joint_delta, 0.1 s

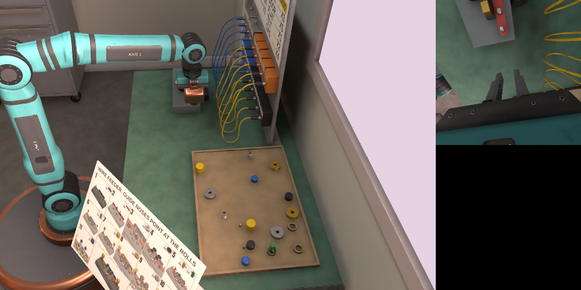R joints 6 -3 104 1 80 103, 618 -55 118, 0 1 -100, 94 -33 -1, 24. Base. Camera 192 -1101 1018, 32 63 -71, 90 -44 2

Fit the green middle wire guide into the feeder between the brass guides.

R566496507494493440500 B500500500
